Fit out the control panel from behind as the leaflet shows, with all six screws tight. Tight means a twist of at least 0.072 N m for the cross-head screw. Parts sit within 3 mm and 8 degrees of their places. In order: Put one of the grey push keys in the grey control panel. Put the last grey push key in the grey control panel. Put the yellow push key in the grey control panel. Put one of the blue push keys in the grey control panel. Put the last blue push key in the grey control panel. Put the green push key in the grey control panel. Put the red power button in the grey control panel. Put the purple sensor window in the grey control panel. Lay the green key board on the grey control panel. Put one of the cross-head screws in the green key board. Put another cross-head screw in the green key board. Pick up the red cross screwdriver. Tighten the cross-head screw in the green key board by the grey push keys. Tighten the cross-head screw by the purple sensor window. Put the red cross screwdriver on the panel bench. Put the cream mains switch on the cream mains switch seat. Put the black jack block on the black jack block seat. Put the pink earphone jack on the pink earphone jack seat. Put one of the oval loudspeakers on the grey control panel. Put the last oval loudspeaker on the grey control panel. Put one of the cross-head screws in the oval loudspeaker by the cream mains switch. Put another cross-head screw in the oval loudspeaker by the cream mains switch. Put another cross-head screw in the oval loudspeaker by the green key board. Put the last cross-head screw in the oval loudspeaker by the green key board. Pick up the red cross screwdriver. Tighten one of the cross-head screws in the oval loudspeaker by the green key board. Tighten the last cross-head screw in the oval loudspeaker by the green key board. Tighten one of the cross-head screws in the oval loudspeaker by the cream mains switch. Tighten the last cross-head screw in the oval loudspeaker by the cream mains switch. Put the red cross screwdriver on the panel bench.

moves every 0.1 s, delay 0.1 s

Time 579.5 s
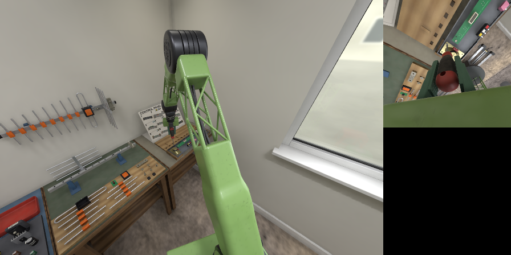C534 R459654445501600500600499503032e490509370

R501503500500526501500
R500504501499526501500
R499504499500526500500
R500504500500527500500
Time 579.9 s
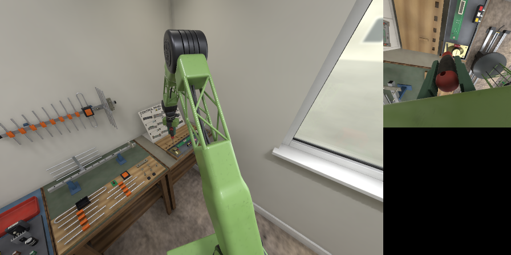C534 R459654445500600500593500464032e490509369

R501504499500527501500
R500504499500526501500
R500504500500526500500
R500504501499526500500
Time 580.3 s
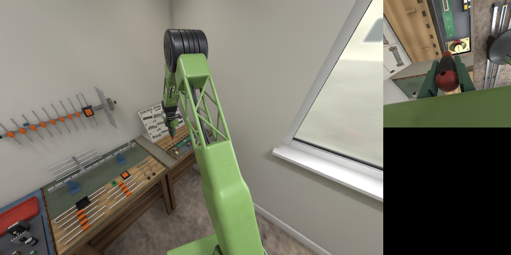C534 R459654445500600501571501430032e490508370

R499504500500526500500
R500504500500526500500
R500504500500526500500
R501503500500526501500
